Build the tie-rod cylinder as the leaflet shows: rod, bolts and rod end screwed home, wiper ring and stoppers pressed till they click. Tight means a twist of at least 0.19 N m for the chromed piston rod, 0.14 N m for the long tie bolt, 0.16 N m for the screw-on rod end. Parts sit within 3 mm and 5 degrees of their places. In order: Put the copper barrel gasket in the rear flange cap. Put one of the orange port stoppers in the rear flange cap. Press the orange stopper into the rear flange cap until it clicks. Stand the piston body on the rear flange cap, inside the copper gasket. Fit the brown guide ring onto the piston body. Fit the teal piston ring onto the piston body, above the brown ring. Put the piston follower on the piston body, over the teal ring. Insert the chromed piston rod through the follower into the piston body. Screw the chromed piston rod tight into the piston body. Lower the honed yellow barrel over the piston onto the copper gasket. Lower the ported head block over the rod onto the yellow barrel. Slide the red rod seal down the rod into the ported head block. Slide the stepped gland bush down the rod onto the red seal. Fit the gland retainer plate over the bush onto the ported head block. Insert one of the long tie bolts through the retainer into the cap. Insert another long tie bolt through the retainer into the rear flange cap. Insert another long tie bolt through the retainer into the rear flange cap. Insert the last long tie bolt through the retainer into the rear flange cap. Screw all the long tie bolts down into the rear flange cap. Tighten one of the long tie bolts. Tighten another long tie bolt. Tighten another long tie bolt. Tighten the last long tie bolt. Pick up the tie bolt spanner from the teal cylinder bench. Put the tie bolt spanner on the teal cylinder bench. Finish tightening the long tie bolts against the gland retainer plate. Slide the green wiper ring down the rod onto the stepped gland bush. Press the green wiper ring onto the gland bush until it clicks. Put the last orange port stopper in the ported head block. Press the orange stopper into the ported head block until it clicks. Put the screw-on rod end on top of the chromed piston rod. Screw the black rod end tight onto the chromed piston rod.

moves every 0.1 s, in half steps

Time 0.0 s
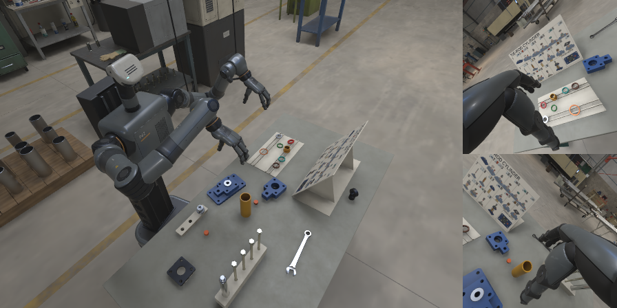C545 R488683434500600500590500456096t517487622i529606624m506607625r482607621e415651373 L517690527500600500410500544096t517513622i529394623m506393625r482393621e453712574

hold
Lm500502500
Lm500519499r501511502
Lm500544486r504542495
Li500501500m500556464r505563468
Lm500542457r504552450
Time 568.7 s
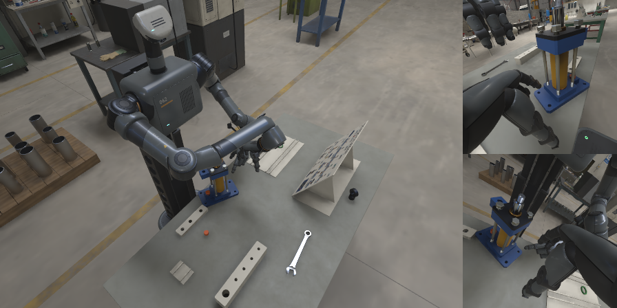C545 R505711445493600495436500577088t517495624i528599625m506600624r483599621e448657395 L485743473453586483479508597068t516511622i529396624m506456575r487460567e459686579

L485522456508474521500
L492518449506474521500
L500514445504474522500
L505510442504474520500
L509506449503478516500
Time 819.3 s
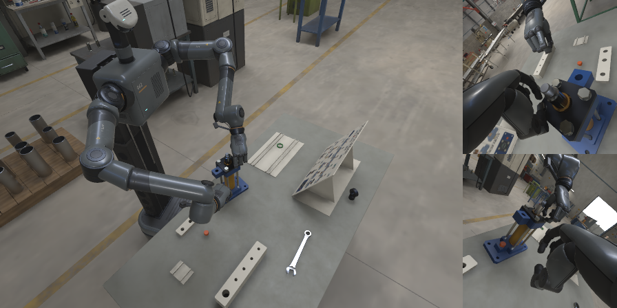C545 R475718400512596525542472586011t517527607i526566609m506544575r487540566e386642385 L491714448501600498484502599010t517472608i526435609m506456575r487460567e480630555

L500510502
L500506500500496500500
L500504498
hold
hold
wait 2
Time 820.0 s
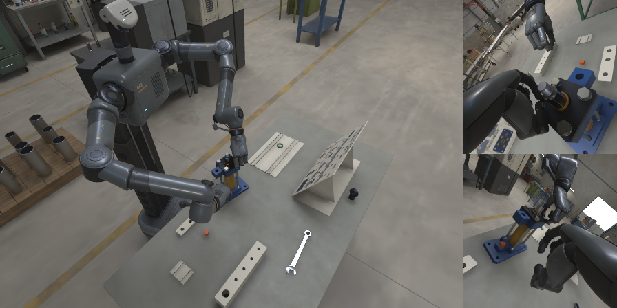C545 R475718400512596525542472587011t517527607i526566609m506544575r487540566e386642385 L491716448500600498480502598010t517472608i526435609m506456575r487460567e480633555

L500502502t500498500i500502500
Lt500495500i500505500
L500502502
L502504502i500505500
L502506502i499505500
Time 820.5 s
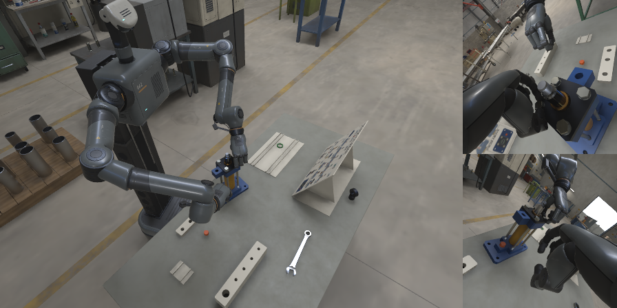C545 R475718400512596525542472587011t517527607i526566609m506544575r487540566e386642385 L491716448500600498480502598004t517469607i525439609m506456575r487460567e480633556

R500500500 L502508502i500501500
L502508502500500500500t500497500
Lt501499500i500503499
Lt501496498i499507497m500500498r500500498
L502508502500500500500t502493497i499510495m500500497r500500497
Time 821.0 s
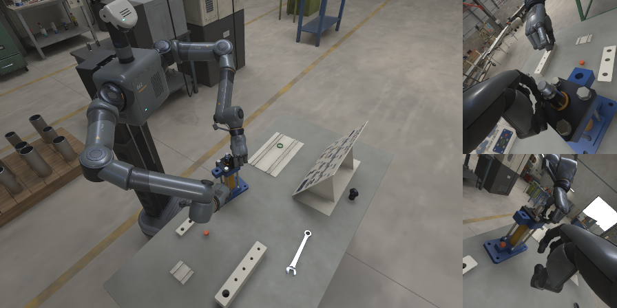C545 R475717400512596525542472587011t517527607i526566609m506544575r487540566e386642385 L491716448500600497481502598004t517469607i525440609m506456574r487460566e480633556

Lt502492497i499510495
Lm500500497r500500497
Lt502489496i499511495m500500497r500500497
L506504501500504498500t502487495i499512494m500500497e501492496
L508504500500508498500m500500497r500500497
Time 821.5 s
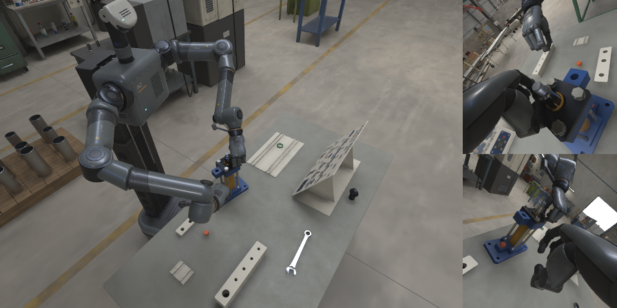C545 R474717400512596525542472587011t517527607i526566609m506544575r487540566e386642385 L488717448500600497484503599000t517462604i524451605m506456569r487460561e480633555

L516502501500506498500t503488496i500507496m500500497
L527502501502504500500t501490497i499508496m500500497r500499497
L529500503502504500500t502492498m500500497
L529500504502506500500t502492498i499507497r500499498
L530500506500506500500t503492497i499507497m500499498r500499498
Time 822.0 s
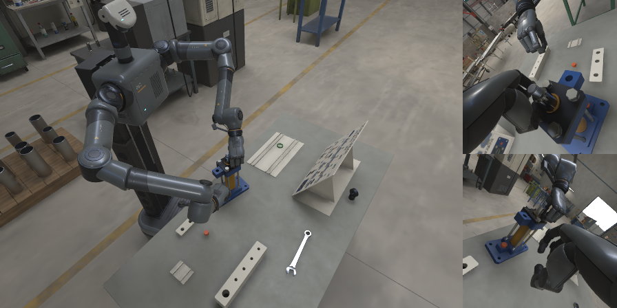C545 R474717400512596525542472586011t517527607i526566609m506544575r487540566e386642385 L488717448499600498490502599000t517453603i524457603m506456565r487458558e480630553

L529500504500504498500t501501503i500497504m500499500r500499499
L529502503t501504505i501493506m500500503r500500503
L506506499500498502500t501507506i501491506m500501506r500501505
Lm500501507r500502507
Lm500500506r500501505
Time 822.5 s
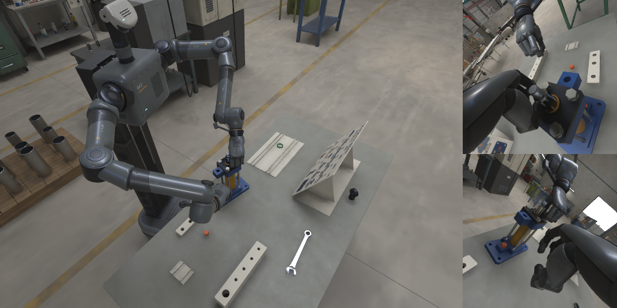C545 R475718400512596525542472587011t517527607i526566609m506544575r487540566e386642385 L488716447497600497493503600000t516457606i524450608m506457571r487459563e480628552

R500500500 Lt503488494i499512492m500500501r500500502
Lt504485492i499516489m500500497r500500497
L511508506m500500497r500500497
R504500501 Lt501506503i500495503m500500497r500500497
L510510510t501510506i501489507m500500499r500499500
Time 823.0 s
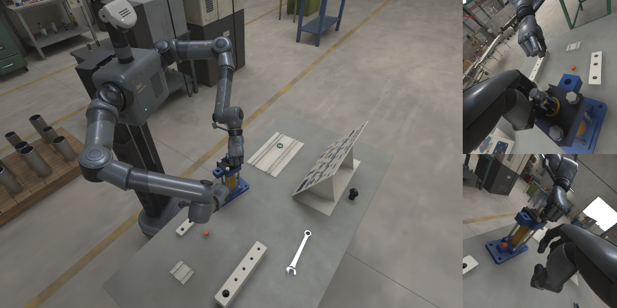C545 R474717400512596525542472587011t517527607i526566609m506544575r487540566e386642385 L487715447498600496492503600000t509449602i523459603m506455567r487459561e480629553

L512512508t504515505i501484506m500501504r500500502
L511508506t504520505i502480505m500500506r500501505
R507502503 L512504508t504523505r500501505
L514500508t503519505i502483503m500500505
L509496504t503512504
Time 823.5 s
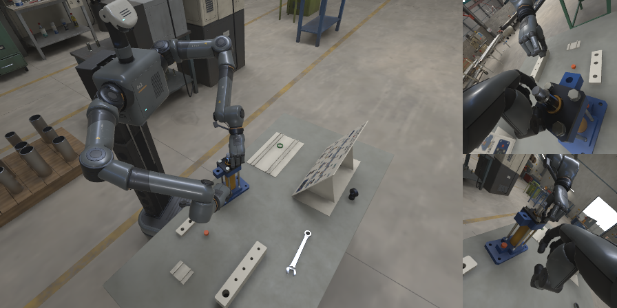C545 R475718401512596525542472587011t517527607i526566609m506544575r487540566e386642385 L489715448498600497492502600007t514470607i525437609m506456574r487460566e480627553

R500500498 L508490498t503506502i500496500
L507484495t503501500i500499500
L509484496
L516490497
R500500500 L516496497
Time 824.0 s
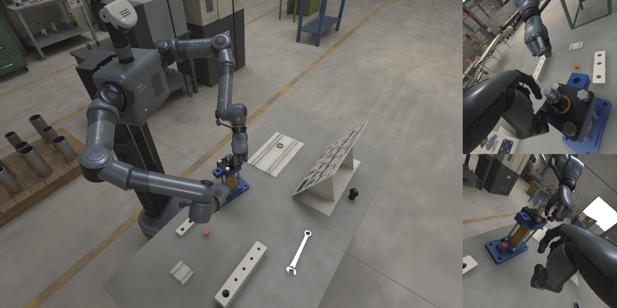C545 R475717400512596525542472587011t517527607i526566609m506544575r487540566e386642385 L492712447498600497492503600011t517473608i526435609m506456575r487460566e480625553

L510500498
hold
hold
hold
R500500502 L498474502500498500500t500502500i500498500e498480502
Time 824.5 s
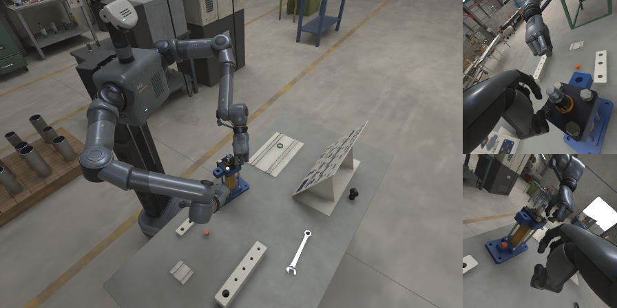C545 R475718400512596525542472587011t517527607i526566609m506544575r487540566e386642385 L492711447498600497491502600011t517473608i526435609m506456575r487460566e480625552

L501448504500494500500e496462513
L506442511500482500500
L510454522500470500500t500501500
L517470537500464500500
L524486550500462500500
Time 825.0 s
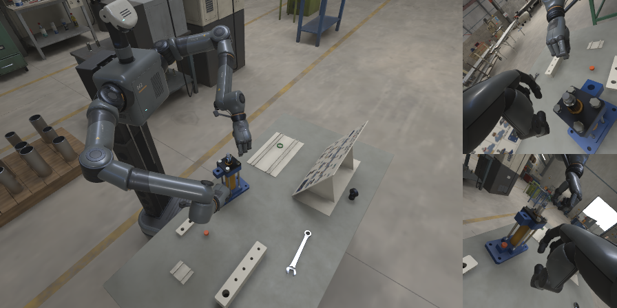C545 R475718400512596525542472586011t517527607i526566609m506544575r487540566e386642385 L496699453499600497468502595014t517475608i526433609m506456575r487460566e479618560

R502500502 L530496557500462500500
L532498561500462502500
L532498561500464502500
L530496559502464500500e492498544
L530498559502464500500e492498540
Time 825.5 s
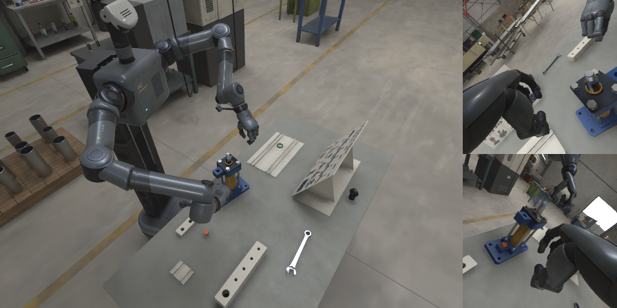C545 R475718400512596525542472587011t517527607i526566609m506544575r487540566e386642385 L503698468500600497440502580014t517475608i526433609m506456575r487460566e478621574

R498498498 L530498559502464500500e491498538
L530498559500462502500e490498534
L530498559500462502500
L530498559502464500500
R500500502 L532496561502464500500
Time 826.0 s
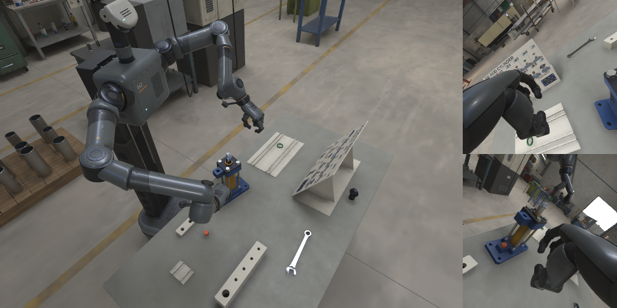C545 R475717400512596525542472587011t517527607i526566609m506544575r487540566e386642385 L512698486500600498414501551014t517475608i526433609m506456575r487460566e475621584

L530498561502462500500
L530498561502462500500
L532496561502464500500e490492520
L532496559500464502500e489490518
L530496559500462502500e491496516
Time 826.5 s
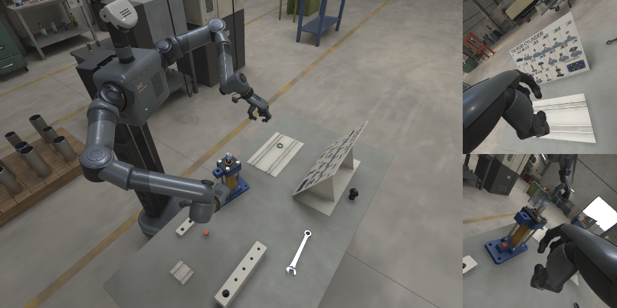C545 R475718400512596525542472587011t517527607i526566609m506544575r487540566e386642385 L521697503500600498402500518014t517475608i526433609m506456575r487460566e472620591

L530498561502462500500e491496516
L532498561502462500500e492494514
L532498559502462500500
L532496559502464500500
L530498557500464500500
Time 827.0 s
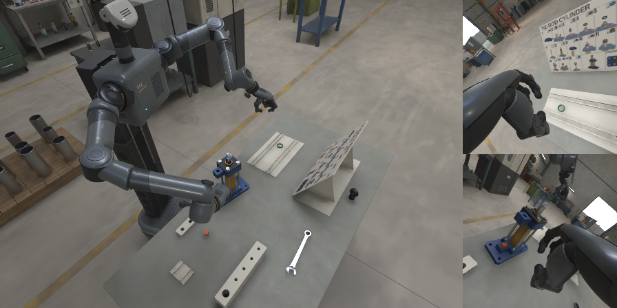C545 R475718400512596525542472587011t517527607i526566609m506544575r487540566e386642385 L528696518501600499401500486014t517475608i526433609m506456575r487460566e470619595

L524498548500470500500
L517498537502478500500
L510498518
L503498504500496500500
hold
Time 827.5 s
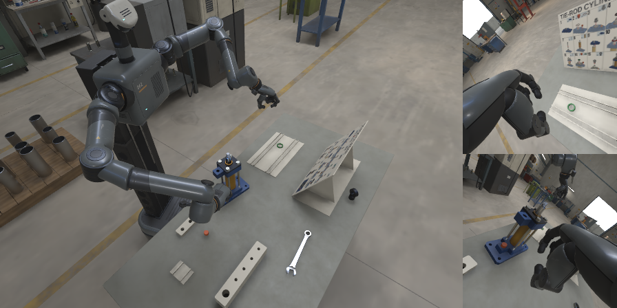C545 R475718400512596525542472587011t517527607i526566609m506544575r487540566e386642385 L532696526500600499405500469014t517475608i526433609m506456575r487460566e469619597

hold
B500500499
B502500494
B506500485
B511500474
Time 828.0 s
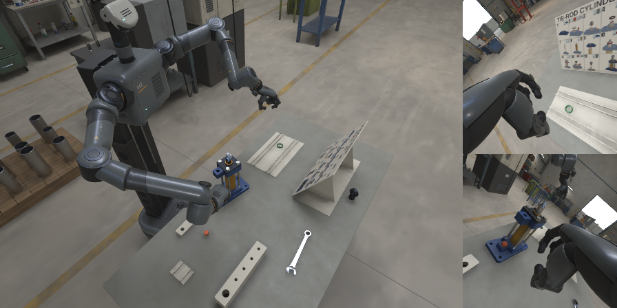C545 R473717397512596525544472585011t517527607i526566609m506544575r487540566e385642384 L534695521501600499404500471014t517475608i526433609m506456575r487460566e471619594

R501504496 B515500464
R501504494 L503502493 B518499454
B522499446
B525499440
R498500498 B528498434
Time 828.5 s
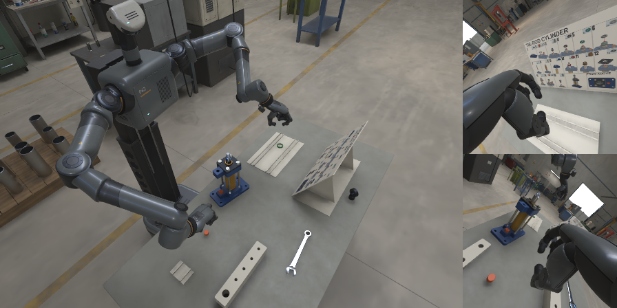C545 R461718377516596522558472577011t517527607i526566609m506544575r487540566e371642379 L542696489500600499401500488014t517475608i526433609m506456575r487460566e494619571

L500500498 B530498427
L499500496502502500500 B532498423
B533497422
L500500498500500500500 B534497419
B534497421
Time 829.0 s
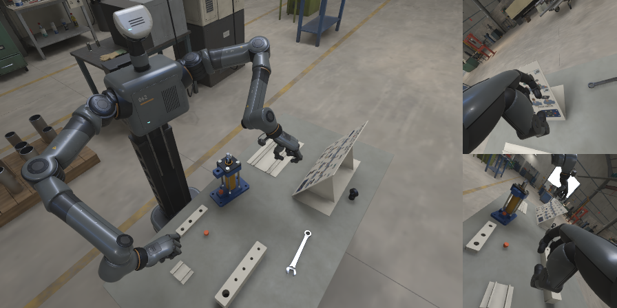C545 R433718348522596517578472557011t517527607i526566609m506544575r487540566e347642377 L543696431500600500402500518014t517475608i526433609m506456575r487460566e520619524

L498498500 B533497424
B531498426
L498498502 B529498431
B527498436
B525498442
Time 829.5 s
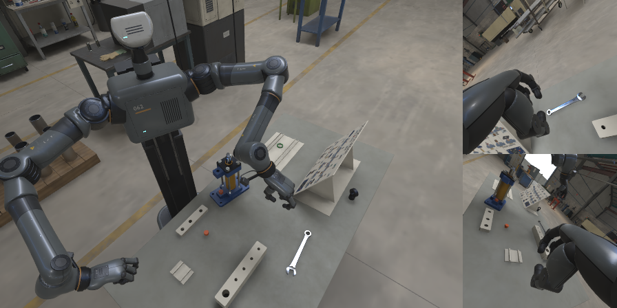C545 R397718328526596510591472531011t517527607i526566609m506544575r487540566e325642380 L526696376500600500411500546014t517475608i526433609m506456575r487460566e532619475

B522498450
R500498502 L501500504 B518499459
B513499469
R503496504 L503498506 B509499478
B505499487
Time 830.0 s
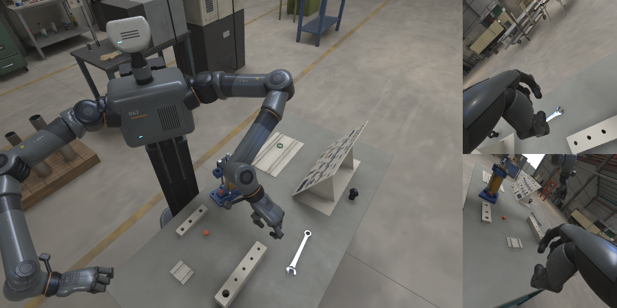C545 R380718323527596506594472519011t517527607i526566609m506544575r487540566e314642384 L515696354500600500418500557014t517475608i526433609m506456575r487460566e532619448

R505498503 L503498506
hold
hold
hold
R498500498
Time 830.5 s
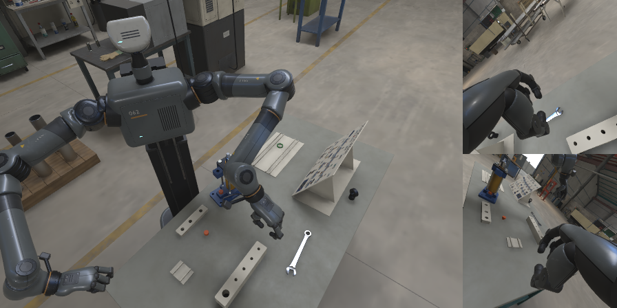C545 R380718323527596506594472519011t517527607i526566609m506544575r487540566e314642385 L515696354500600500418500557014t517475608i526433609m506456575r487460566e533619447

hold
hold
hold
hold
L518522507500496500500 B500500500
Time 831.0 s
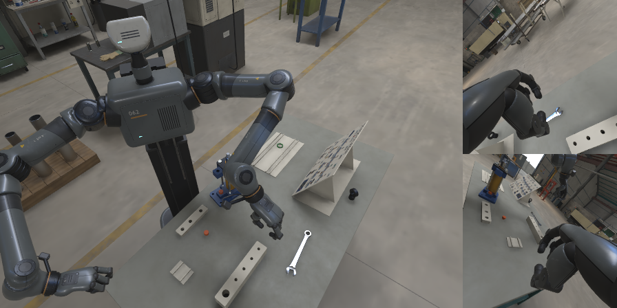C545 R380717323527596506594472519011t517527607i526566609m506544575r487540566e314642385 L515696354500600499418500557014t517475608i526433609m506456575r487460566e532619447

L535548512500494498500
L550570519498492498500
L559582523498488498500
L564588524498486498500e505532505
L561586523498488498500e502528500
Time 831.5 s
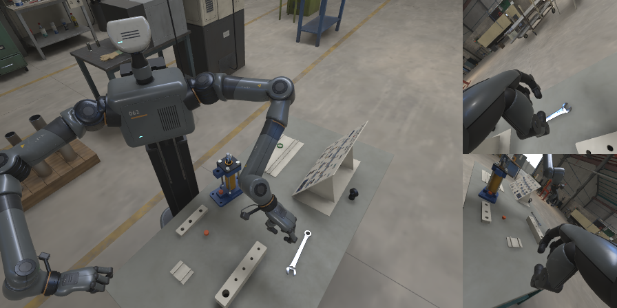C545 R380718323527596506594472519011t517527607i526566609m506544575r487540566e314642385 L530717359502600498412502548014t517475608i526433609m506456575r487460566e534627449

L561586523498488498500e502534500
L561586523497488496500
L564586524497488496500
L562588525498488498500
L557588521498488498500
